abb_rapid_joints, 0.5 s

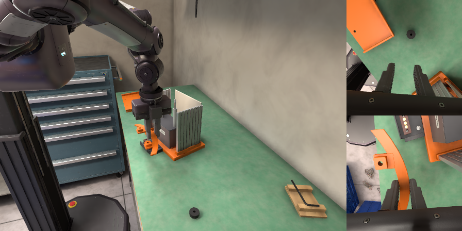R joints 117 48 -128 121 -66 7 -126, 406 -208 962, 0 1 -100, 97 24 0, 18. L joints 114 53 -118 119 -75 7 39, 420 222 992, 3 -1 -100, 90 -43 3, 32. Torso joints 771. Base. Camera 373 -787 1329, 15 87 -46, 99 -17 0
T_ROB_R: MoveAbsJ [117.3,47.9,-128.3,120.6,-65.7,7.0,-125.8], vmax, fine, tool0;
T_ROB_R: g_MoveTo 17.8;
T_ROB_L: MoveAbsJ [114.4,53.0,-118.2,119.5,-74.5,7.1,38.8], vmax, fine, tool0;
T_ROB_L: g_MoveTo 32.4;
Set_torso [771.2];
Set_base [0.0,0.0,0.0];

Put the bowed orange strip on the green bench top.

T_ROB_R: MoveAbsJ [97.3,59.3,-124.8,108.1,-61.5,-4.8,-142.7], vmax, fine, tool0;
T_ROB_R: g_MoveTo 7.4;
T_ROB_L: MoveAbsJ [119.7,27.8,-115.1,109.6,-70.9,20.5,27.1], vmax, fine, tool0;
Set_torso [772.5];
Set_base [-0.2,0.0,0.0];
